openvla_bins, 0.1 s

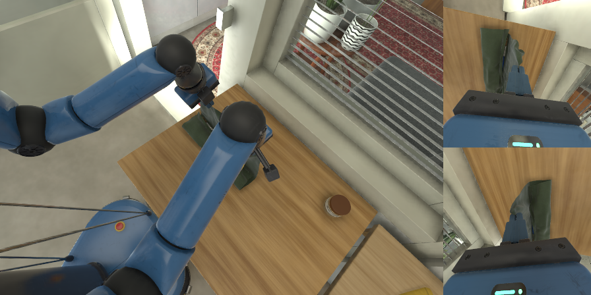R 81 3 585, 20 19 96, -74 67 3, 2. L -40 -131 635, 20 18 96, 74 -68 -3, 2. Base. Camera 679, 9 -43 -90

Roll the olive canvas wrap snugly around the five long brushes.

127 128 125 128 128 128 0 127 127 126 128 128 128 0 128 128 128
